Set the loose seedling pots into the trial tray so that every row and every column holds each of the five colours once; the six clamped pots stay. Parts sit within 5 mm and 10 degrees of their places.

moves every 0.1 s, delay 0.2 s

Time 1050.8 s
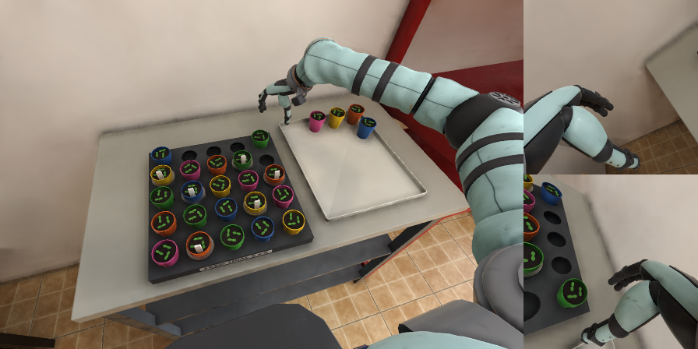C552 R512605383500600501425500566069t513499604i517580605m503580606e586559319 L384573295500600500555500416068t513501605i518420606m503420606e365541208 E482548

R532498506500518500500
R531499505500518500500
R530499505500518500500e511492494
R529499505500518500500
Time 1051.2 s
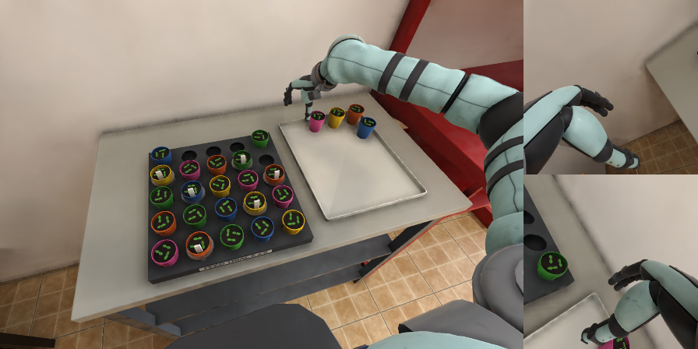C552 R527605386500600500446500584069t513499604i517580605m503580606e594556315 L384573295500600500555500416068t513501605i518420606m503420606e365541208 E482548

R529500506500518499500
R529500506500517499500
R528499506500517500500
R528498506500518500500
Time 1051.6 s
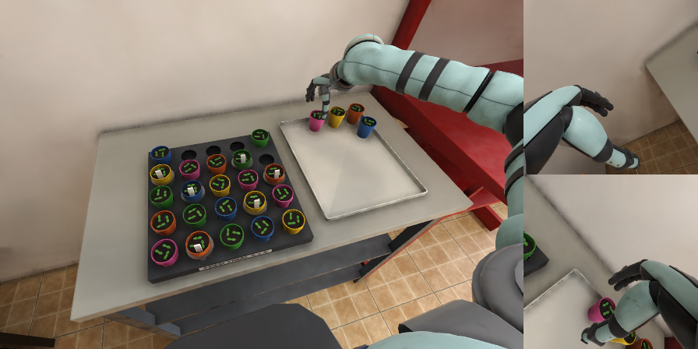C552 R540605389500600500472500596069t513499604i517580605m503580606e598553312 L384573295500600500555500416068t513501605i518420606m503420606e365541208 E482548

R530498506500518499500
R530499505500518499500
R531499504500518500500
R532498505501518500500
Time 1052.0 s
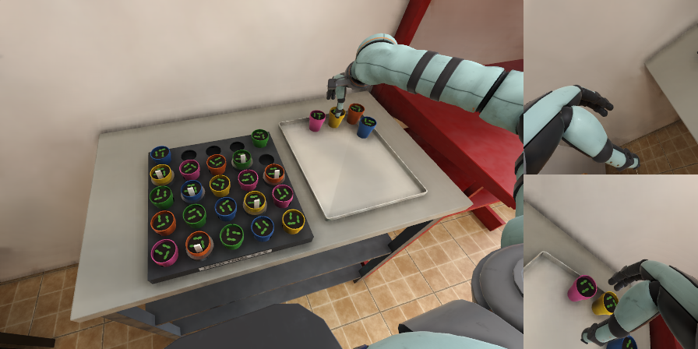C552 R553605392500600499499501600069t513499604i517580605m503580606e600551311 L384573295500600500555500416068t513501605i518420606m503420606e365541208 E482548

R534499505501518499500
R535502506500517499500
R535505507500517500500
R531510506500515500500
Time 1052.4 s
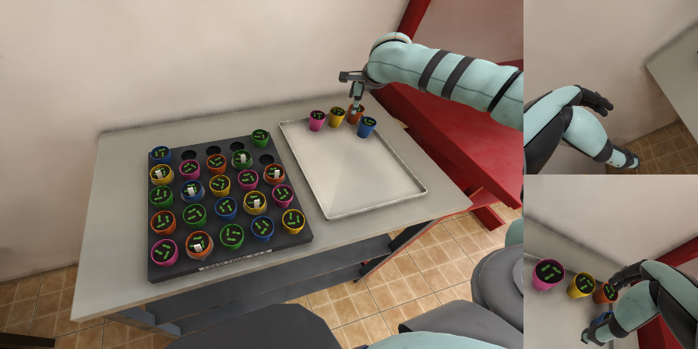C552 R568605395500600500527500596069t513499604i517580605m503580606e602551309 L384573295500600500555500416068t513501605i518420606m503420606e365541208 E482548

R526515504500513499500
R518519502500508499500
R511522501501504500500
R505522499
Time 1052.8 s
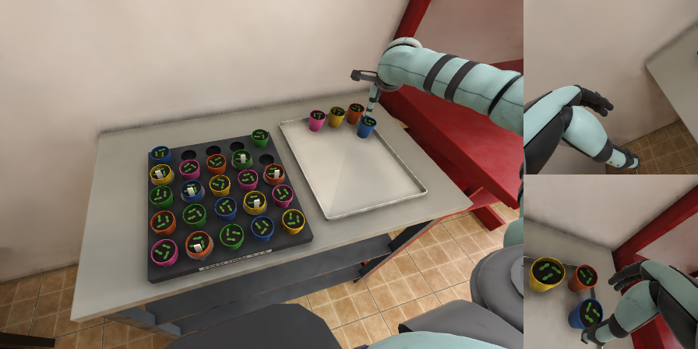C552 R580611398500600499547501588069t513499604i517580605m503580606e601554310 L384573295500600500555500416068t513501605i518420606m503420606e365541208 E482548

R501519498
R500516498e495506503
R499513499
R500510500
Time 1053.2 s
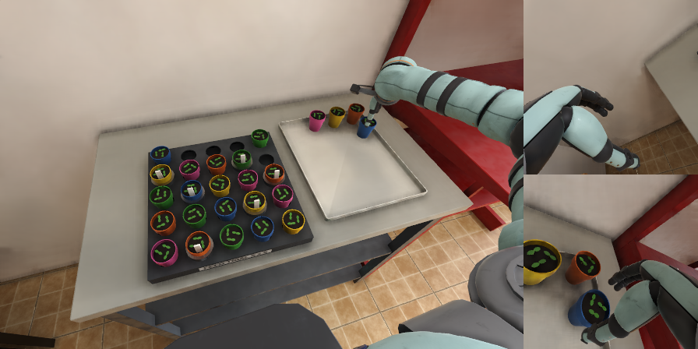C552 R582621398500600500549500587069t513499604i517580605m503580606e600558310 L384573295500600500555500416068t513501605i518420606m503420606e365541208 E482548

R500507500
R500502499
hold
hold
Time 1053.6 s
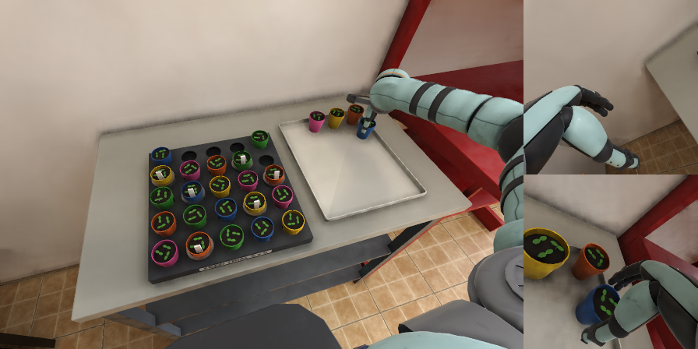C552 R582626399500600500549500587069t513499604i517580605m503580606e599560311 L384574295500600500555500416068t513501605i518420606m503420606e365541208 E482548

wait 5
R500498499t500505500i500495500m500495500
hold
Rt499505500i500495500
Rt499505500i500495500m500495500
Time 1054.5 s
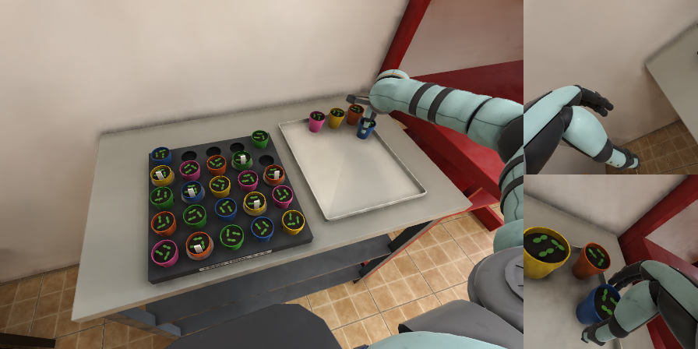C552 R582626398500600500549500587062t513502604i517576605m503577606e599560311 L384574295500600500555500416068t513501605i518420606m503420606e365541208 E482548

Rt500505500i500495500m500495500
Rt500505500i500495500m500495500
Rt500505500i500495500m500495500
Rt500504500i500495500m500495500
Rt500504500i500495500m500495500
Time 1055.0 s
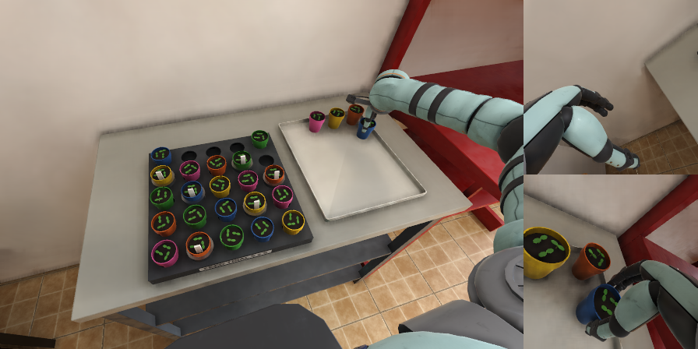C552 R582626398500600500549500587050t513508604i517570605m503571606e599560311 L384574295500600500555500416068t513501605i518420606m503420606e365541208 E482548

Rt500499500i501500500m500495500
Rt500503500i500499500m500499500
Rt500510499i500495499m500498499
Rt501517498i500490499m500496499
Rt501518498i500489499
Rt501518497i500488498m501493498
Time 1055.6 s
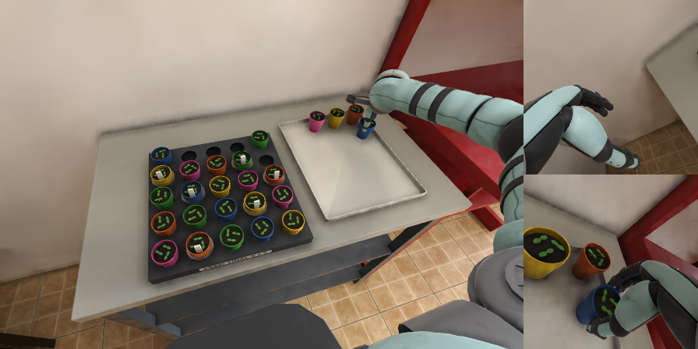C552 R582626398500600500549500587044t513510604i518567605m503567605e599560311 L384574295500600500555500416068t513501605i518420606m503420606e365541208 E482548

R500494499i499488498
R500488498
R500481498m500493499
R499475499
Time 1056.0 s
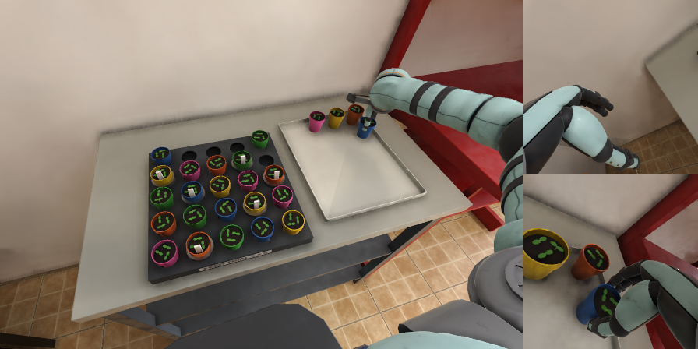C552 R582624398500600500549500587043t513510604i518566605m504566605e599559311 L384574295500600500555500416068t513501605i518420606m503420606e365541208 E482548

R499469499
R496464497
R488463494
R476464489
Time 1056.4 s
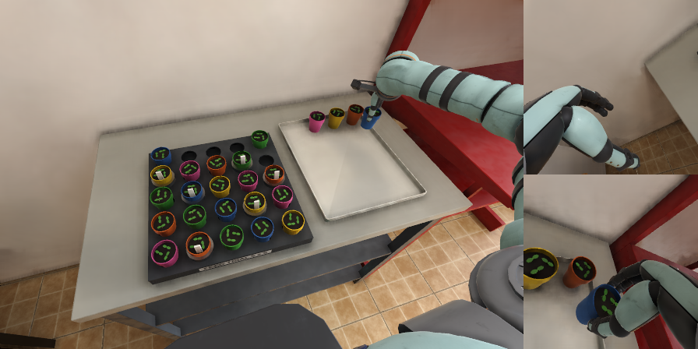C552 R581611398500600500549500587043t513510604i518566605m503566605e601553310 L384574295500600500555500416068t513501605i518420606m503420606e365541208 E482548

R466472485
R457484482499500500500
R453493480
R454497480e487498511
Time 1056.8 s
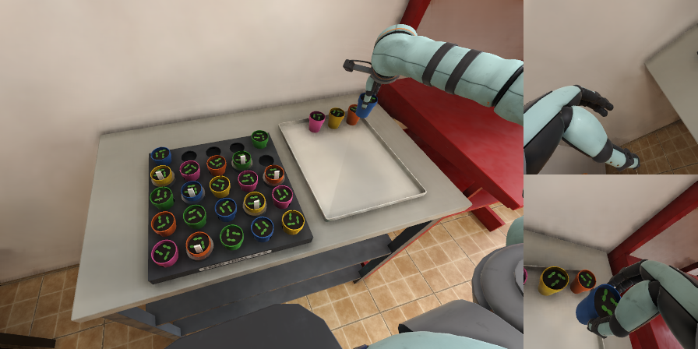C552 R567600392500600500549500587043t513510604i518566605m503566605e600549311 L384574296500600500555500416068t513501605i518420606m503420606e365541209 E482548

R455499479
R454500478
R454500479
R453501479
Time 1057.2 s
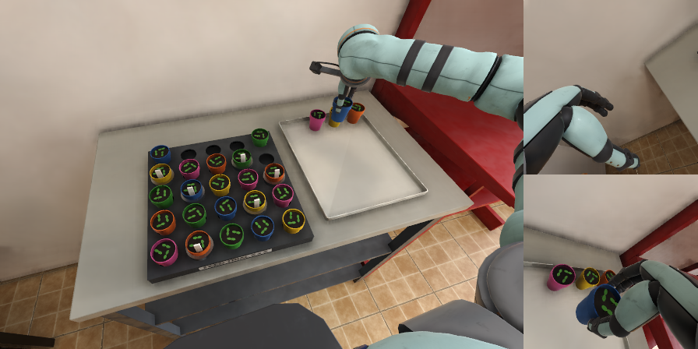C552 R547599383500600500549500587043t513510604i518566605m503566605e595547315 L384572295500600500555500416068t513501605i518420606m503420606e365540208 E482548

R454500479
R455498480
R458499481
R462499482
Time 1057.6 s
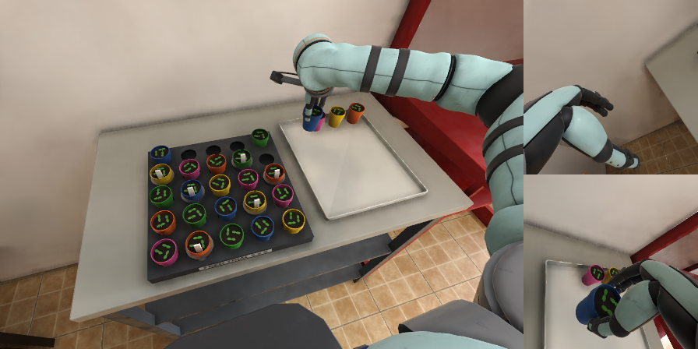C552 R527599374500600500549500587043t513510604i518566605m503566605e583548321 L384573295500600500555500416068t513501605i518420606m503420606e365540208 E482548

R466502483
R468507485
R473512488
R479517491
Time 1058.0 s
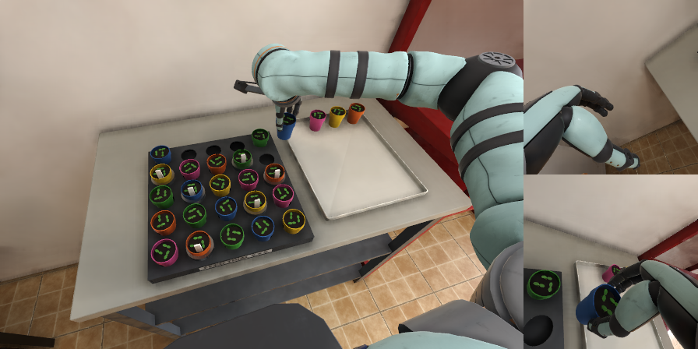C552 R510601366500600500549500587043t513510604i518566605m503566605e571549325 L384573295500600500555500416068t513501605i518420606m503420606e366540208 E482548

R486521493
R493523495
R497521497
R500519498
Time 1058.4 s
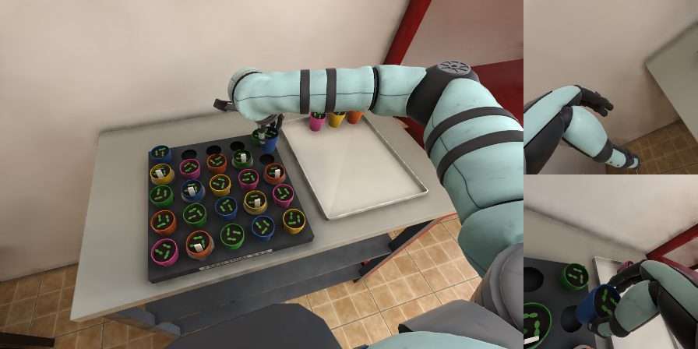C552 R503611364500600500549500587043t513510604i518566605m503566605e564554327 L384573295500600500555500416068t513501605i518420606m503420606e366540208 E482548

R502517499
R502515499
R502512499
R502511499
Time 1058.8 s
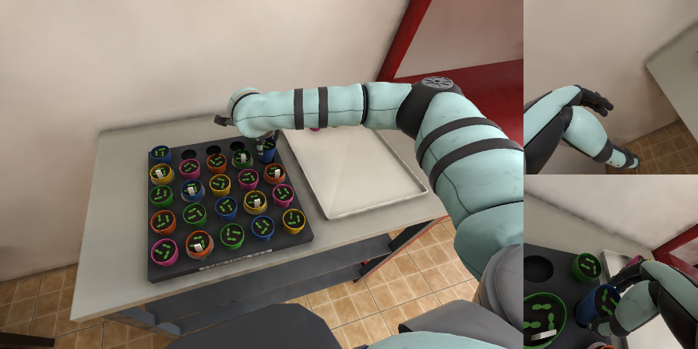C552 R503619363500600500549500587043t513510604i518566605m503566605e563560326 L384573295500600500555500416068t513501605i518420606m503420606e366540208 E482548

R502508500
R501506500
R501503499
hold
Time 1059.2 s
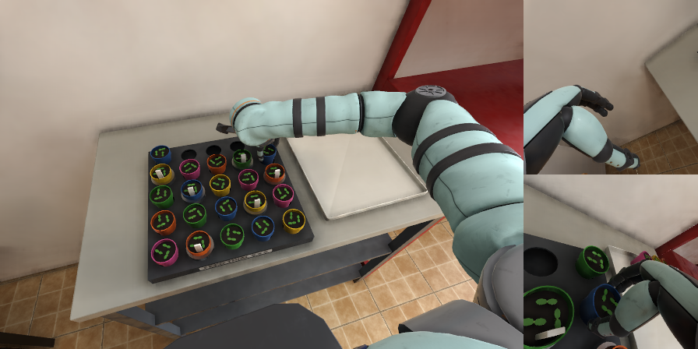C552 R503624364500600500549500587043t513510604i518566605m503566605e563562326 L384573295500600500555500416068t513501605i518420606m503420606e366540208 E482548

R501499499
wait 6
R502499499t500509499i500494499m500497499
Rt500501500i500499500m500499500
Rt500499500i500501500m500501500
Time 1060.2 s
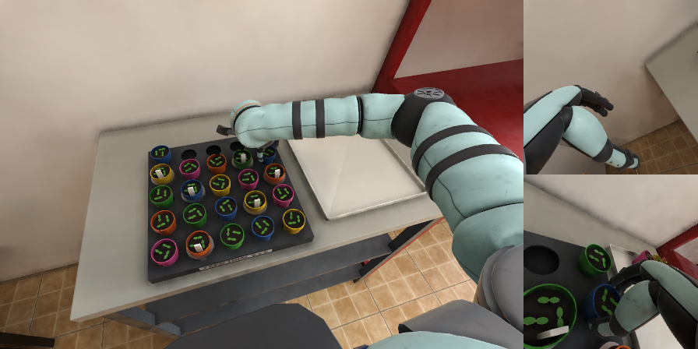C552 R504625363500600500549500587043t513510604i518566605m503566605e563563326 L384573295500600500555500416068t513501605i518420606m503420606e366540208 E482548

R501498500t500499500i500502500m500502500
Rt500499500i500502500m500503500
Rt500498500i500503500m500503500
Rt500492500i500508500m500509500
Rt500490500i500511500m501511500
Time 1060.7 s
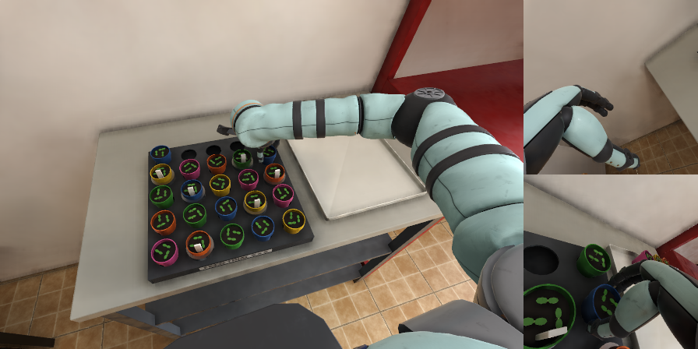C552 R504624364500600500549500587048t513508604i518569605m503569606e563563326 L384573295500600500555500416068t513501605i518420606m503420606e366540208 E482548

Rt500493500
hold
hold
hold
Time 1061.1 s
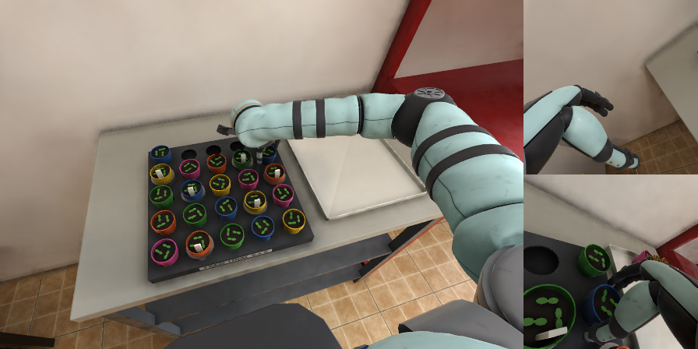C552 R504624364500600500549500587068t512499604i518580605m504580606e563563326 L384573295500600500555500416068t513501605i518420606m503420606e366540208 E482548

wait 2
R501493499
R501486499
R501481499
R502476500
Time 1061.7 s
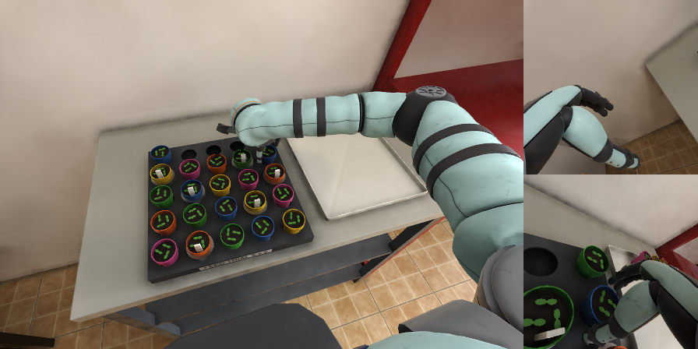C552 R503622363500600500549500587069t512499604i518580605m504580606e564561326 L384573295500600500555500416068t513501605i518420606m503420606e366540208 E482548

R505471504
R510469509
R519472517
R528478524
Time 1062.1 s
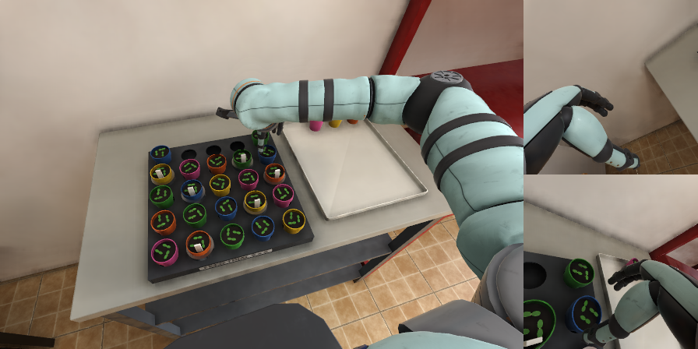C552 R506610366500600500549500587069t512499604i518580605m504580606e566554326 L384573295500600500555500416068t513501605i518420606m503420606e366540208 E482548

R532487529
R534494532
R534497534
R534499534
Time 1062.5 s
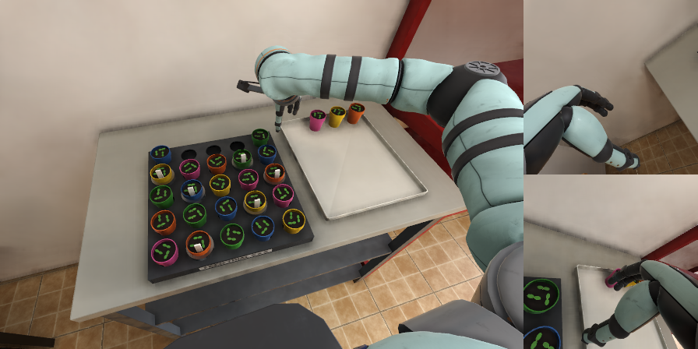C552 R518604379500600499549501587069t512499604i518580605m504580606e574552324 L384573295500600500555500416068t513501605i518420606m503420606e366540208 E482548

R533499531
R531499528
R529502526
R526507524
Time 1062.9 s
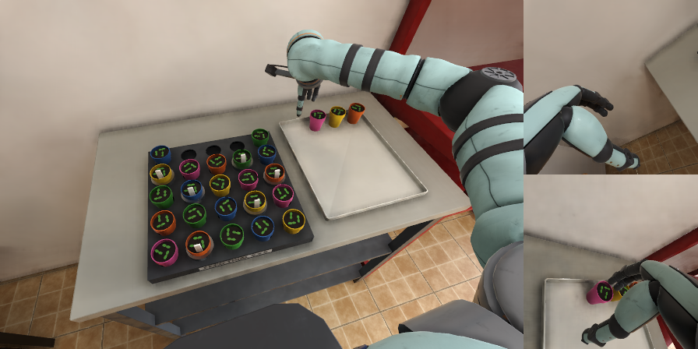C552 R533604393500600499549501587069t512499604i518580605m504580606e578553323 L384573295500600500555500416068t513501605i518420606m503420606e366540208 E482548

R522513521
R517518516
R511522510
R507524505
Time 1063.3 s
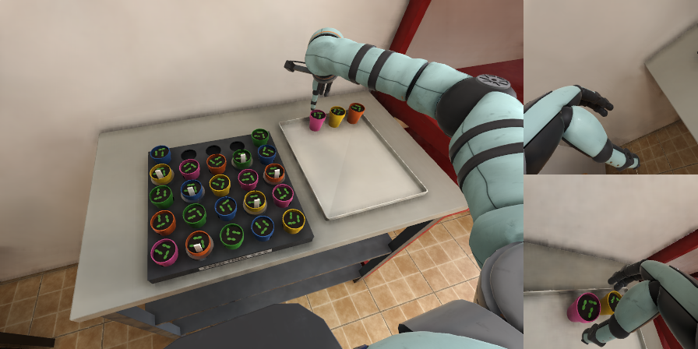C552 R542610403500600499549501587069t512499604i518580605m504580606e577557323 L384573295500600500555500416068t513501605i518420606m503420606e365540208 E482548

R503522501
R501519499
R500514498
R501511498
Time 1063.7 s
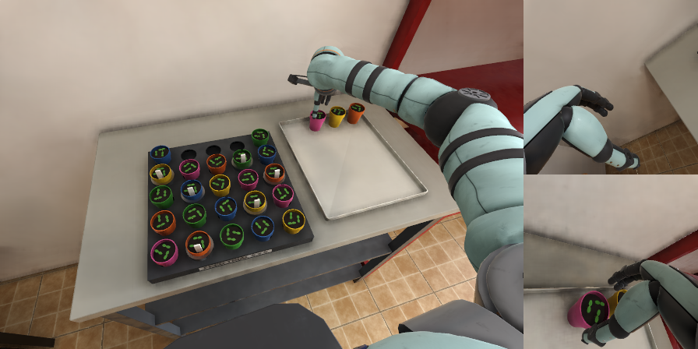C552 R544620405500600499549501587069t512499604i518580605m504580606e575562323 L384573295500600500555500416068t513501605i518420606m503420606e366540208 E482548

R501509498
R500506498
R500502499
hold
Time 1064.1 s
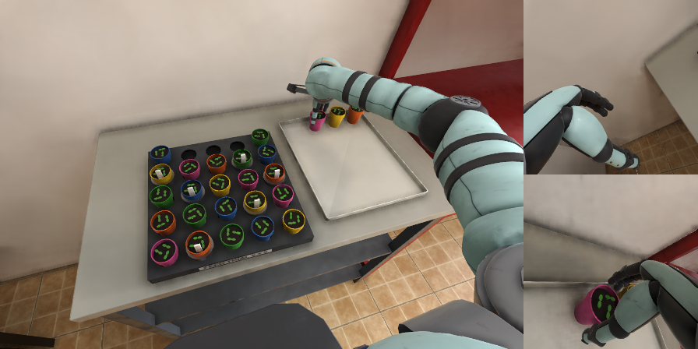C552 R544625404500600500549500587069t512499604i518580605m504580606e574564323 L384573295500600500555500416068t513501605i518420606m503420606e366540208 E482548

hold
Rt500504500i499497500m500498500
Rt500506500i499495500m500495500
Rt500506500i500495500
Rt500506500i500495500m500495500
Rt500505500i500495500m500495500
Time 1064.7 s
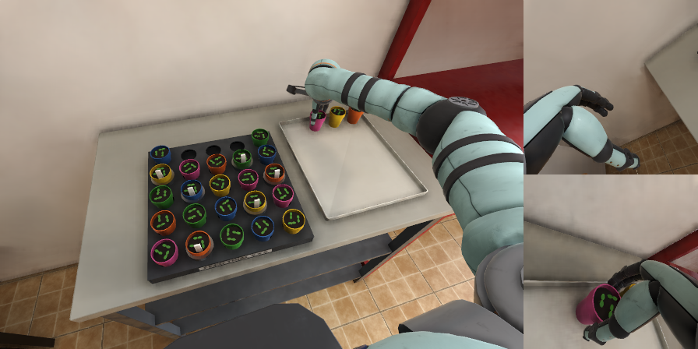C552 R544625405500600500549500587060t513504604i517576605m504576606e574565323 L384573295500600500555500416068t513501605i518420606m503420606e366540208 E482548

Rt500505500i500495500m500495500
Rt500505500i500495500m500495500
Rt500505500i500495500m500495500
Rt500505500i500495500m500495500
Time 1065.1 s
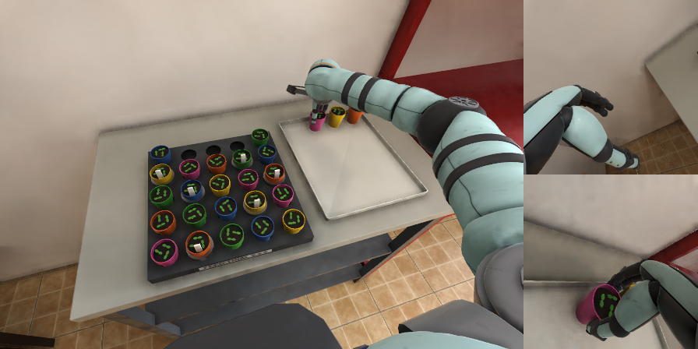C552 R544625405500600500549500587049t513509604i518570605m504570606e574565323 L384573295500600500555500416068t513501605i518420606m503420606e366540208 E482548

Rt500499500i500501500m500498500
Rt500506500i500497500
Rt501513499i500493499m500497499
Rt501518498i500489499m500495499
hold
Rt501517497i499488498m500493498
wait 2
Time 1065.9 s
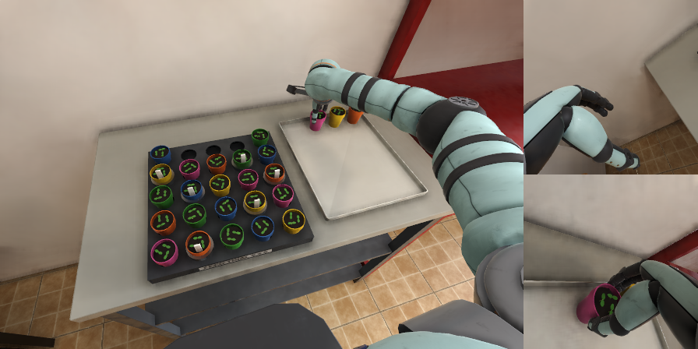C552 R544625405500600500549500587044t513512605i518567605m504568605e574565323 L384573295500600500555500416068t513501605i518420606m503420606e366540208 E482548

R501491499i500489499m500494499
R501484499
R500478499e500488501
R500473499
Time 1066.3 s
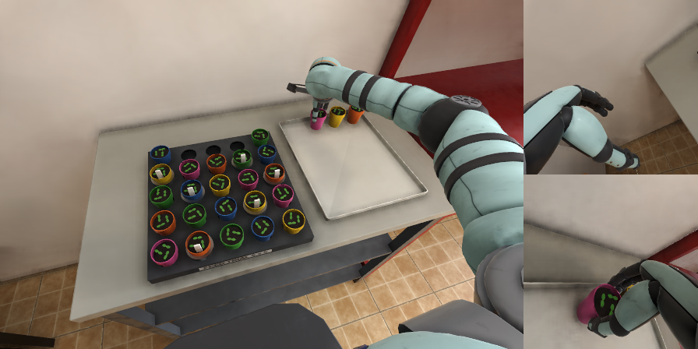C552 R544622405500600500549500587044t513511604i518567605m503567605e575563323 L384573295500600500555500416068t513501605i518420606m503420606e366540208 E482548

R499467497
R495463495
R484463492
R471468488
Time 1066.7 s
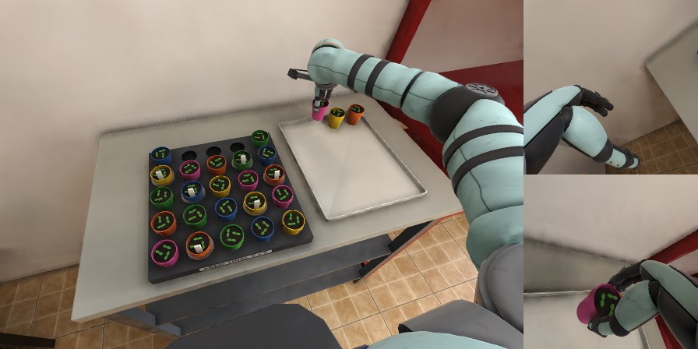C552 R543609404500600500549500587043t513511604i518567605m503568605e577557323 L384573295500600500555500416068t513501605i518420606m503420606e365541208 E482548

R462479484
R456489480
R455494479e476496507
R454497480
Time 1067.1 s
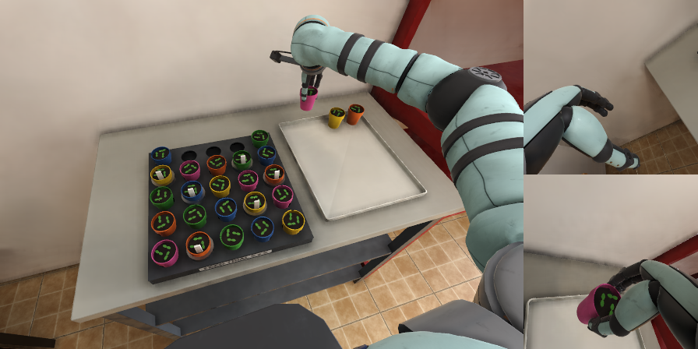C552 R527600398500600500549500587043t513511604i518567605m503568605e571553325 L384573295500600500555500416068t513501605i518420606m503420606e365541208 E482548

R454498480
R453498479
R453499479
R455499480
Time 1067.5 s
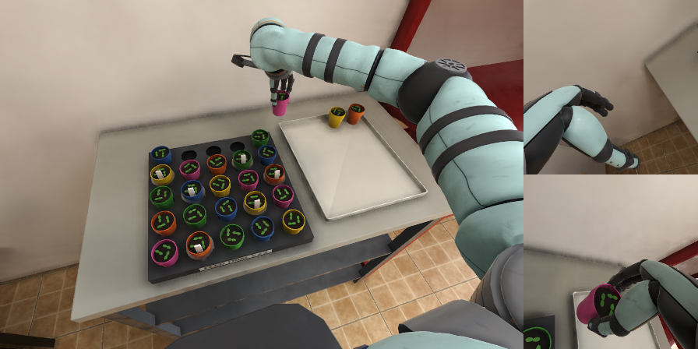C552 R506599388500600500549500587043t513511604i518567605m503568605e559552327 L384573295500600500555500416068t513501605i518420606m503420606e366541208 E482548

R458498481
R461498482
R463499483
R465500484
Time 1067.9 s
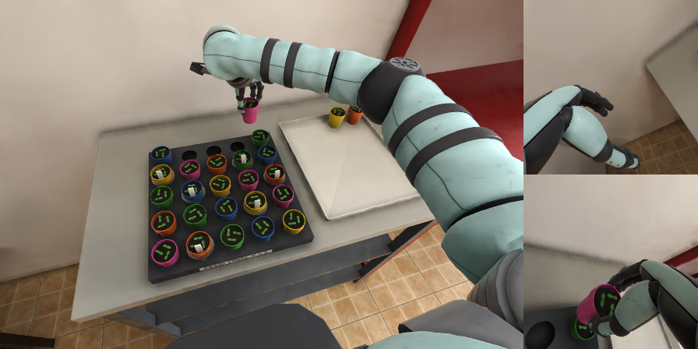C552 R486599380500600500549500587043t513511604i518567605m503568605e543552327 L384573295500600500555500416068t513501605i518420606m503420606e366541208 E482548

R468504485
R471509486
R478515488
R485520490
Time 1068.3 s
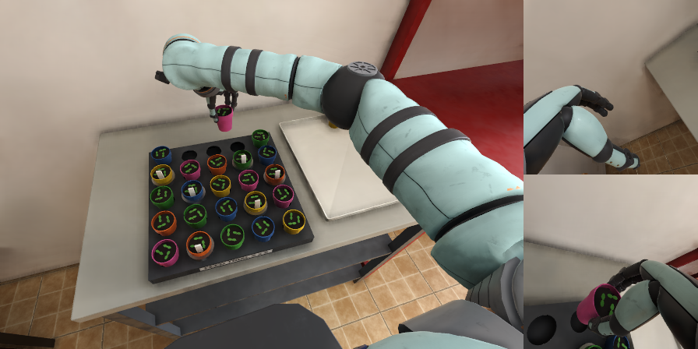C552 R471602374500600499549500587043t513511604i518567605m503568605e529554324 L384573295500600500555500416068t513501605i518420606m503420606e366541208 E482548

R490523493
R494524496
R498522497
R500519498
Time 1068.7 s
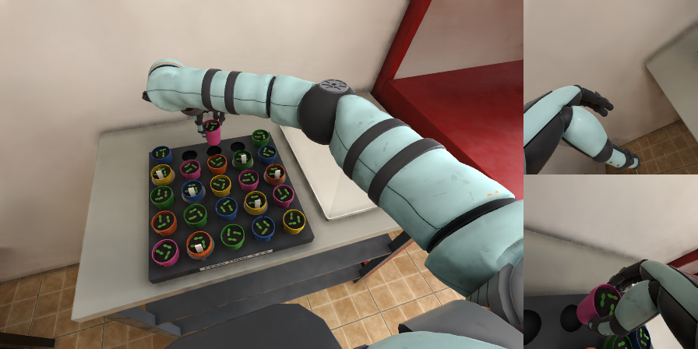C552 R465613371500600499549500587043t513511604i518567605m503568605e523560321 L384573295500600500555500416068t513501605i518420606m503420606e366541208 E482548

R501517498
R501514499
R501511499
R502509498
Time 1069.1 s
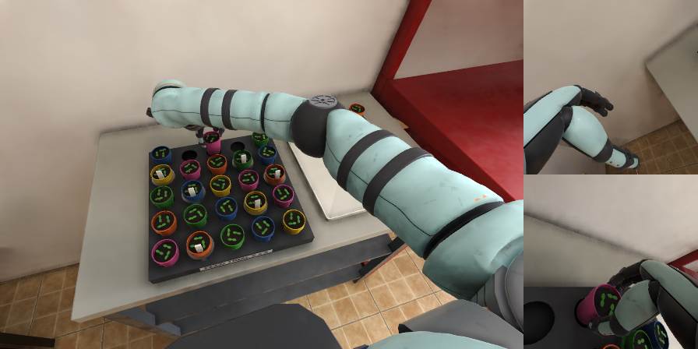C552 R465621371500600500549500587043t513511604i518567605m503568605e521564319 L384573295500600500555500416068t513501605i518420606m503420606e366541208 E482548

R502506499
R502504500
hold
hold
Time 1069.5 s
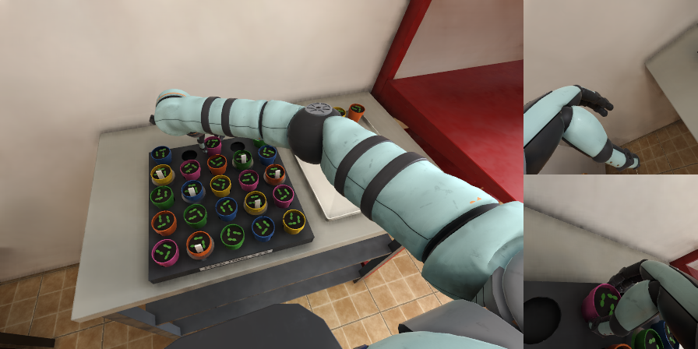C552 R465625371500600500549500587043t513511604i518567605m503568605e521566318 L384573295500600500555500416068t513501605i518420606m503420606e366541208 E482548

Rt501513498i499492499m501495499
Rt500504500i500497500m500498500
Rt500499500i500501500m500501500
Rt500499500
Rt500499500i500502500m500502500
Rt500498500i500502500m500503500
Rt500494500i500506500m500506500
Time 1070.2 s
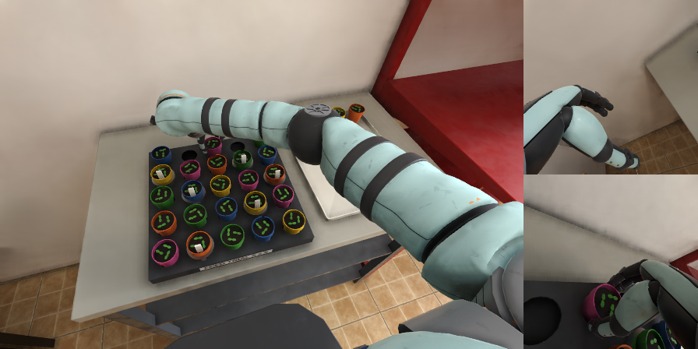C552 R465625371500600500549500587048t512509604i518569605m503569605e521566319 L384573295500600500555500416068t513501605i518420606m503420606e366541208 E482548

Rt500490500i500510500m500510500
hold
hold
hold
hold
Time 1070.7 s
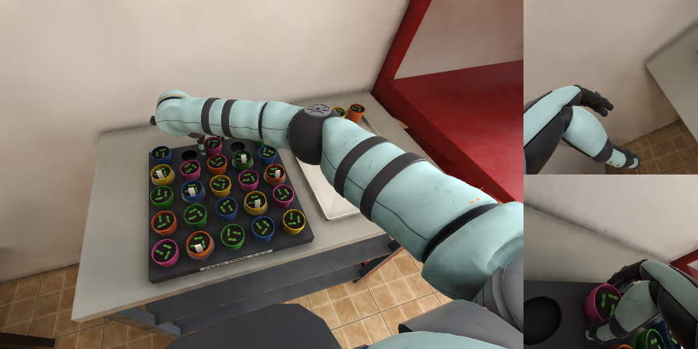C552 R465625371500600500549500587067t512500605i518579606m503579605e521566318 L384573295500600500555500416068t513501605i518420606m503420606e366541208 E482548

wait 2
R502492499
R502485499e500490502
R502479499
R503473499
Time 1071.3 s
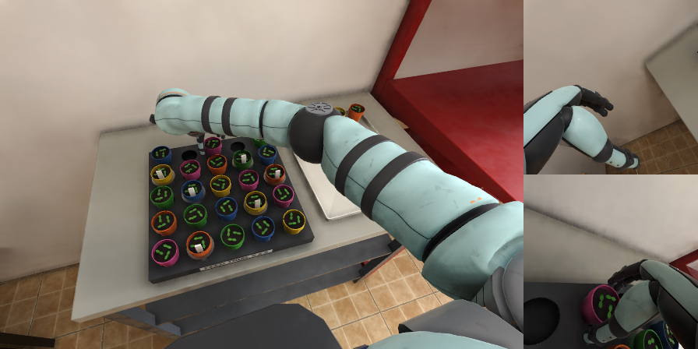C552 R465622371500600500549500587068t512499604i518579605m503580605e522564319 L384573295500600500555500416068t513501605i518420606m503420606e366541208 E482548

R508469501
R516467506
R528473511
R539481514
